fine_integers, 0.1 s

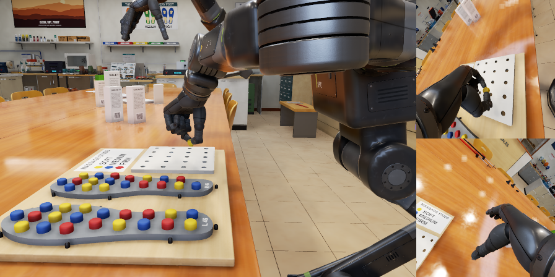R 582 -118 323, 0 0 -100, 100 0 0, 96, tips 15 -12 123, 21 106 124, 4 106 125, -13 107 122, -28 104 102. L 429 98 60, 0 0 -100, -59 80 0, 5, tips 18 -33 106, 18 -60 108, 7 -45 62, -10 -43 56, -22 -41 51. Camera 346 770 230, 6 -97 -22, -100 -6 1
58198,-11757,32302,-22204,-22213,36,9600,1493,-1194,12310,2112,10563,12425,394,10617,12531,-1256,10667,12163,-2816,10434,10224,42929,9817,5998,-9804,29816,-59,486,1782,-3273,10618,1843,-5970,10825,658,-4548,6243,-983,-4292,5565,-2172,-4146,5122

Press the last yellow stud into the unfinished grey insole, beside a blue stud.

58216,-11762,32294,-22208,-22217,27,9600,1493,-1193,12310,2113,10562,12425,393,10616,12531,-1256,10666,12164,-2816,10434,10224,42230,13984,5988,-10214,29708,84,0,1803,-3912,10270,2003,-5073,10331,660,-4551,6235,-996,-4276,5548,-2133,-4150,5139
